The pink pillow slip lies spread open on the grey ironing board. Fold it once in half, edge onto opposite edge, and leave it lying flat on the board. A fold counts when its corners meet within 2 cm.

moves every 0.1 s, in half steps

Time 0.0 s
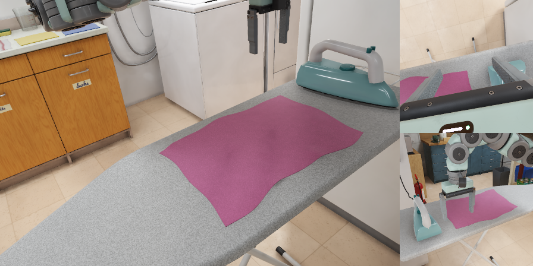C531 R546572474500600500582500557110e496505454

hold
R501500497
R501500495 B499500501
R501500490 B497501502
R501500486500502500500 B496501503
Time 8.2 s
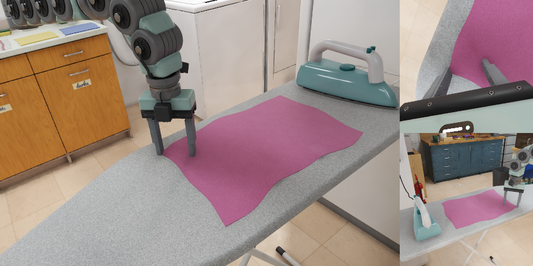C531 R478604396500600500598500480068e434521428

R498506501500500500490
R498506501500500500490
R500506500500500500490
hold
R498506501500500500490
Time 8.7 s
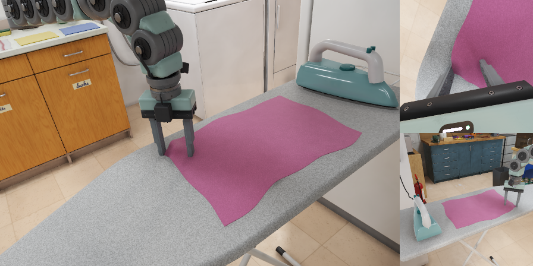C531 R478604396500600500598500480058e434521428

R498506501500500500490
R498506501500500500490
R499506503500500500490
R499506503500500500490
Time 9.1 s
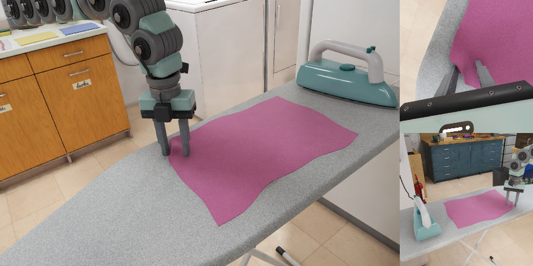C531 R478604396500600500598500480039e434521428

R499506503500500500490
R499506503500500500490
R499506503500500500490
R499506503500500500490
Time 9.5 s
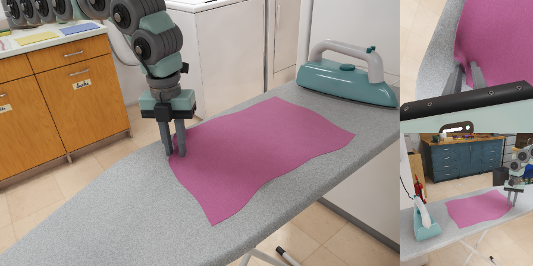C531 R478604396500600499598500480020e434521428

R499506503500500500490
R499506503502500499490
R499506503502500499494
R499506503500500500495
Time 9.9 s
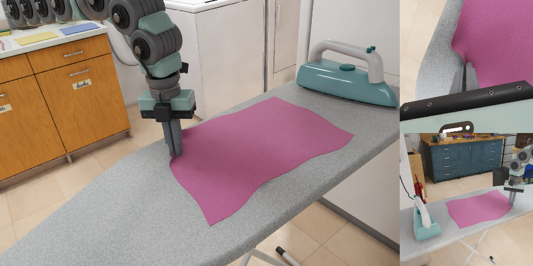C531 R478604396500600500598500480003e434521428

hold
hold
R504484502
R512466500
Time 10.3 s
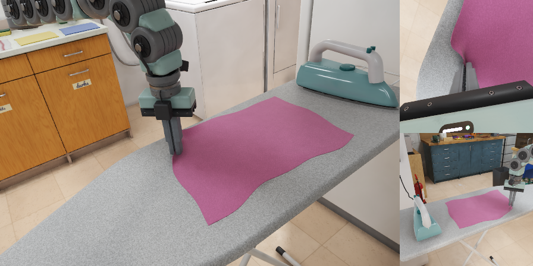C531 R478602396500600500598500480003e434521428

R529456495
R545462490
R562470487
R570480485
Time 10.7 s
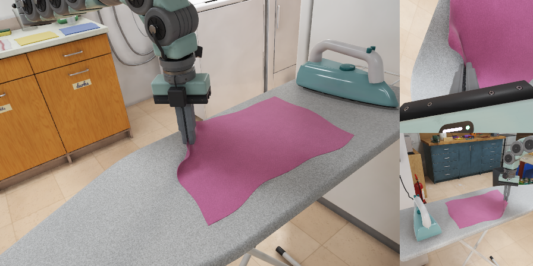C531 R488595394501600500598499480003e443516427

R573494486497500499500
R573506486494500497500
R575514486488496491500
R578518487481492483500
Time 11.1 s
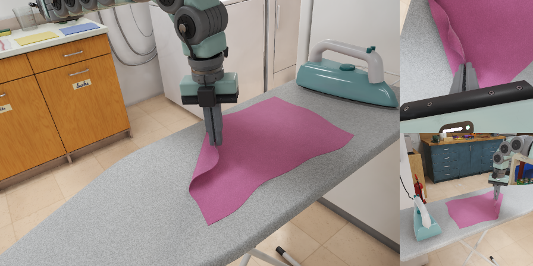C531 R503597391505600496598495481003e457516429

R565520492480486486500
R554518501484480488500
R560512507484474488500
R561510509482470489500
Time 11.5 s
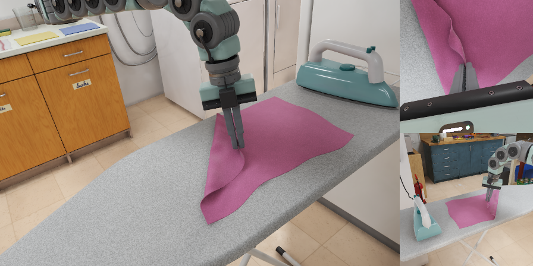C531 R516600392514598486599486498003e460520433

R544504509488478491500
R517500502
hold
hold
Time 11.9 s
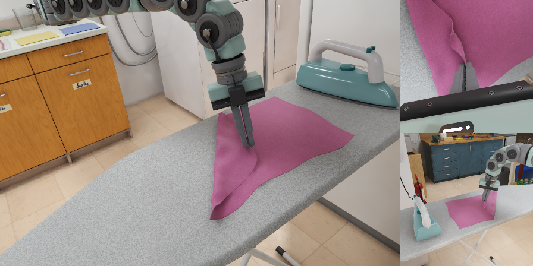C531 R520600393518597483598483505003e461521435

hold
hold
R515500510496486500500
R531500521491470501500
